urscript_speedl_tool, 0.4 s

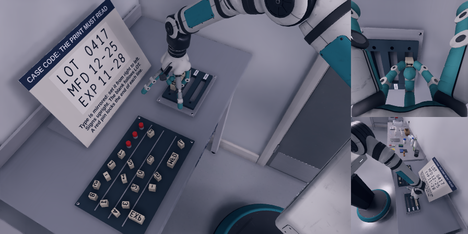R -5 806 676, -8 99 -7, -19 5 98, 88, tips 0 -119 127, 112 -36 129, 10 14 148, 13 -17 94, -15 -6 146. Base. Camera 849, 0 83 55, 100 0 0

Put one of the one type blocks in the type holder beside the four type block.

speedl(in_tool([-0.003, 0.001, 0.014, 0.00, 0.00, 0.00]), a=5)
rq_move(137)
set_thumb([0.000, 0.000, 0.000])
set_index([0.000, 0.000, 0.000])
set_middle([0.000, 0.000, 0.000])
set_ring([0.000, 0.000, 0.000])
set_little([0.000, 0.000, 0.000])
set_base([0.000, 0.000, 0.000])
